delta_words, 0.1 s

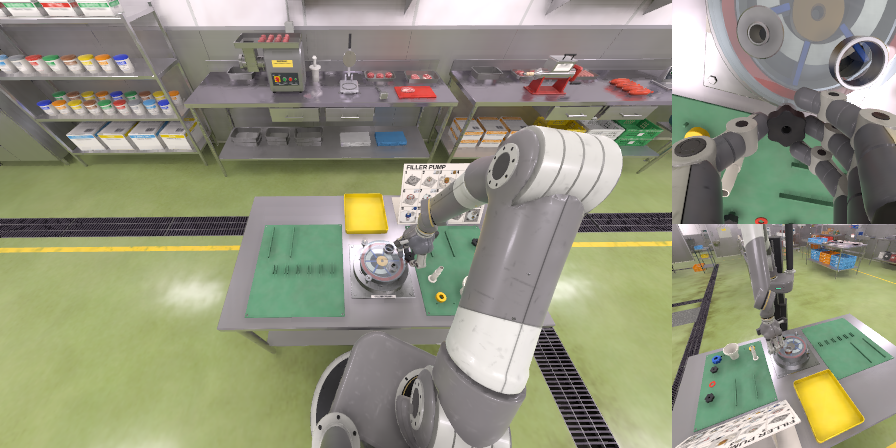R 298 797 439, 0 100 0, -23 0 97, 31, tips 0 -26 175, 30 18 176, 0 29 179, -30 18 176. Base. Camera 911, 0 80 60, 100 0 0

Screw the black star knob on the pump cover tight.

R left 1 away 1 cw 18 close 15t500512496i500501500m500488497r500500500 B500500500
